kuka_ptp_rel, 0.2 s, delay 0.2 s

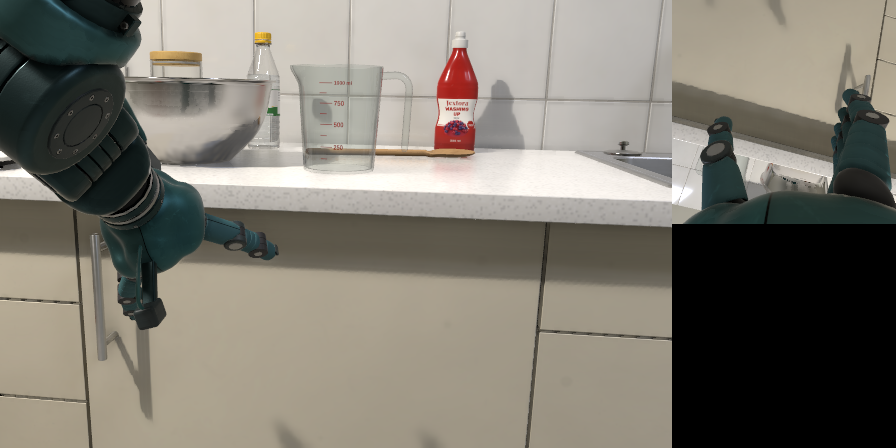R joints 6 53 93 58 20 -48, 583 -332 836, -10 -79 -61, 96 9 -27, 126, tips 0 -76 145, 35 74 147, 12 74 147, -12 74 147, -35 74 146. Camera 360 285 1021, 12 -97 -21, -99 -12 2

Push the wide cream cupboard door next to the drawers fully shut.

END
